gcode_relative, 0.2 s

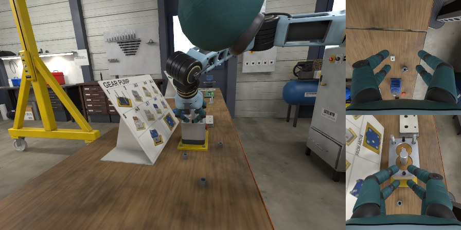R 540 -150 128, 16 -66 -73, -97 -24 0, 15, tips 19 -16 131, 19 15 131, -19 15 131, -19 -15 131. L 380 377 310, 0 0 -100, -96 -27 0, 57, tips 18 37 131, 19 -36 131, -19 -37 131, -19 37 131. Base. Camera 341 387 294, 44 -86 -27, -90 -44 -5

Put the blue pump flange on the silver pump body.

T1 G91 G1 X0.9 Y-1.8 Z18.7 A12.9 B3.3 C0.4 S15.3
T2 G91 G1 X0.0 Y0.0 Z0.0 A0.0 B0.0 C0.0 S58.2
